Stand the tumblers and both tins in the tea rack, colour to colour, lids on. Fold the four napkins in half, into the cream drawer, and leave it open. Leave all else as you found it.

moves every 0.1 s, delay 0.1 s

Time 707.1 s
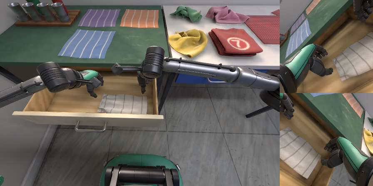C559 R502602322499599485490515598035t515523624i521571625m504573625r487573621l473575610e588552282 L450604321500600496483496401054t515487624i521419625m504417625r488419622l473417609e378553246

R501472501509500499500t501508499i500496499m500498500r500497500l500497500 L495466505501502500500t500492500i500505500m500510500r500505500l500504500
R500477501508500500500t500501500i500499500m500496500r500498500 L495471505502502500500t500497500i500505500m500505500r500505500l500504500
R500482500506500500500t500502500i500497500m500499500r500499500l500498500 L495477505t500497500m500505500r500505500l500504500
R500487500504500500500t499497501i500501501m500499501 L496483503501501500500t500496500i500505500r500505500l500504500
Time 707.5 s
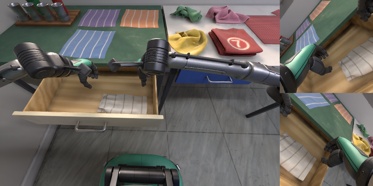C559 R503591322500600497490503599028t516527624i521569625m504571625r487570621l473573609e590548282 L448591323499600499481499402037t515480624i521427625m504428625r488426622l472423609e377547246

R500491500m500499500 L498489502l500504500
R500495500501500500500i500501500 L499495501500501500500t500496500m500501500
R500498500t500499500m500499500 Lt500490498i500505499m500503499
Lt500499500i501500500m500499500
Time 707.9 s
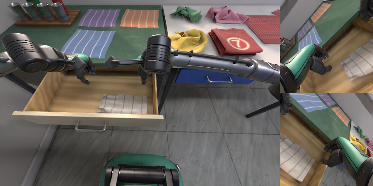C559 R503588322500600500490500599030t515525625i521569625m504570625r487570621l473572609e590547282 L447588324500600499479499402027t515474624i521432625m504432625r488430622l472428609e376546246

Li500499500m500499500
hold
B504507501
B510520502
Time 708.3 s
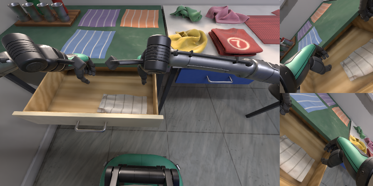C559 R503588323500600500490500599030t515524625i521569625m504570625r487570621l473572609e590547282 L447588324500600499479499402029t515475624i521431625m504431625r488430622l472428609e376546246

B515530502
B515531503
B510521502
L503498498
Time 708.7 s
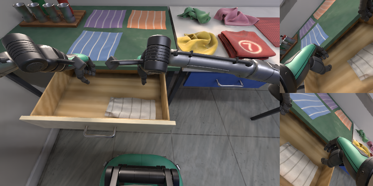C559 R503588322501600499490501599030t515524625i521569625m504570625r487570621l473572609e591547281 L448588324500600498479499402029t515475624i521431625m504431625r488430622l472428609e378545245

hold
hold
hold
hold
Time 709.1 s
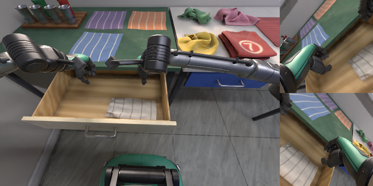C559 R502588323500600500490500599030t515524625i521569625m504570625r487570621l473572609e589547283 L447588324499600499479499402029t515475624i521431625m504431625r488430622l472428609e376546246

hold
hold
hold
hold
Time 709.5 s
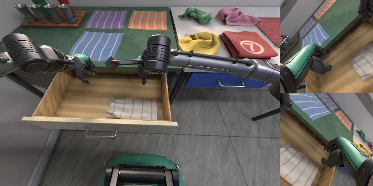C559 R502588323500600500490500599030t515524625i521569625m504570625r487570621l473572609e590547283 L447588324500600499479499402029t515475624i521431625m504431625r488430622l472428609e376546246

hold
Li500499500
Lt515494500i501489501m500495502r500499500
Lt539476492i502464498m499477504r499488502l499496500
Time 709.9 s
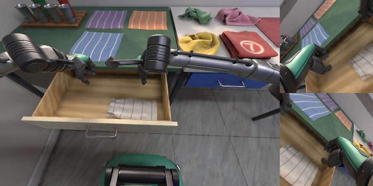C559 R503588323500600500490500599030t515524625i521569625m504570625r487570621l473572609e590547282 L447588324500600499479499402030t516475625i521430625m504431625r488430622l472428609e376546246

Lt549456477i504443484m500443496r497460499l494482497
Lt533444462i505446475m500430480r496445489l491468490
Lt500443456m501452479r496443474l490461481
Lm501480486l494470481
